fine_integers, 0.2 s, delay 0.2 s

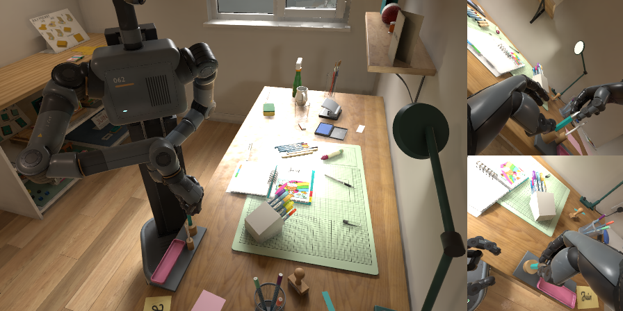R 417 55 134, -18 -24 -95, 59 75 -30, 6, tips 17 35 123, 24 58 124, 6 57 125, -13 41 59. L 314 68 90, 100 -10 -1, -10 -100 -1, 40, tips 17 -19 123, 26 -75 125, 6 -75 124, -13 -40 67. Base. Camera 1155 15 863, -78 22 -59, 30 95 -5
41687,5466,13369,-9802,-28517,4485,596,1738,3487,12252,2445,5756,12424,560,5709,12498,-1331,4067,5895,31358,6834,9015,21809,-1109,21701,3975,1685,-1887,12346,2611,-7515,12451,560,-7508,12435,-1306,-3985,6711,0,0,0

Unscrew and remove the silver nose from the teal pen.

41477,5475,13366,4337,-31235,4896,0,2101,6483,10850,2343,4142,11748,560,3978,11563,-1330,4170,5727,31332,6863,9034,21806,-1106,21700,3944,1619,-1874,12331,2593,-7518,12430,560,-7515,12427,-1308,-3985,6723,-5,0,2
